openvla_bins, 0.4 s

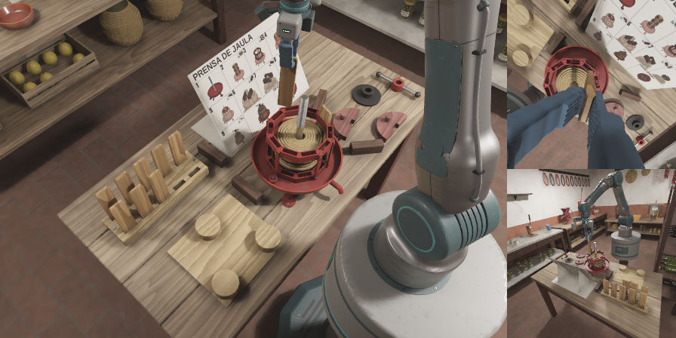R 88 -271 956, 0 56 83, 30 -79 53, 11. Base. Camera 1029, -1 -55 -83

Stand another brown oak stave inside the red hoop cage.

181 124 147 129 138 143 0 128 128 128
